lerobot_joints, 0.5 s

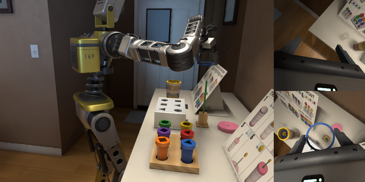R joints 67 77 -43 119 -98 85 27, 449 -328 1134, 53 11 -84, 20 -98 0, 89. L joints 54 87 -49 126 -108 60 31, 451 327 1065, 63 -13 -76, -21 -98 0, 110. Torso joints 452. Base. Camera -349 -1086 1274, 46 85 -27, 88 -47 1
{"right_j1.pos": 67.2, "right_j2.pos": 77.1, "right_j3.pos": -42.8, "right_j4.pos": 118.9, "right_j5.pos": -97.8, "right_j6.pos": 85.0, "right_j7.pos": 26.9, "right_grip.pos": 81, "left_j1.pos": 53.8, "left_j2.pos": 86.8, "left_j3.pos": -48.8, "left_j4.pos": 126.3, "left_j5.pos": -108.4, "left_j6.pos": 59.8, "left_j7.pos": 31.5, "left_grip.pos": 100, "t1.pos": 452.3, "forward.pos": 0.0, "left.pos": 0.0, "turn_left.pos": 0.0}

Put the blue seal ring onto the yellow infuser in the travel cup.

{"right_j1.pos": 65.7, "right_j2.pos": 70.5, "right_j3.pos": -45.3, "right_j4.pos": 122.7, "right_j5.pos": -103.0, "right_j6.pos": 84.5, "right_j7.pos": 31.3, "right_grip.pos": 78, "left_j1.pos": 53.8, "left_j2.pos": 86.8, "left_j3.pos": -48.8, "left_j4.pos": 126.2, "left_j5.pos": -108.4, "left_j6.pos": 59.8, "left_j7.pos": 31.4, "left_grip.pos": 100, "t1.pos": 452.3, "forward.pos": 0.0, "left.pos": 0.0, "turn_left.pos": 0.0}
